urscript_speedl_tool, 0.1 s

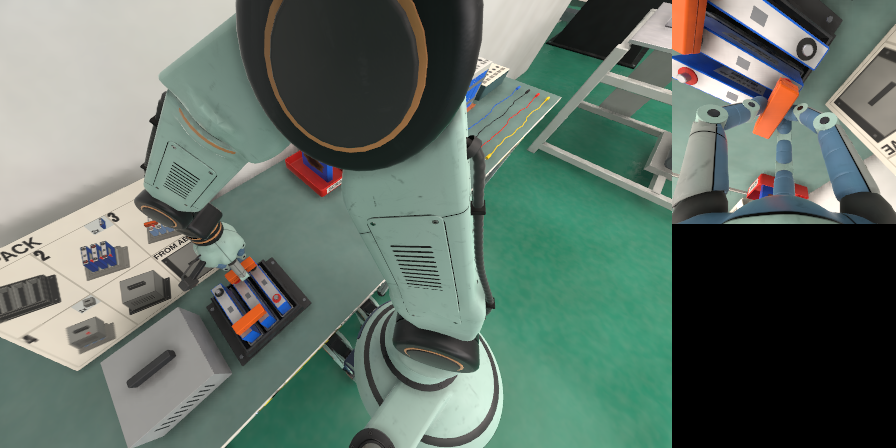R -239 521 213, 2 100 -3, -68 3 73, 11, tips 0 -29 146, 5 3 146, -5 3 146. Base. Camera 650, 0 84 54, 100 0 0

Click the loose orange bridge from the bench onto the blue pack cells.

speedl(in_tool([-0.004, -0.001, 0.018, 0.00, 0.00, 0.00]), a=5)
rq_move(209)
set_thumb([0.000, 0.000, 0.000])
set_index([0.000, 0.000, 0.000])
set_middle([0.000, 0.000, 0.000])
set_base([0.000, 0.000, 0.00])
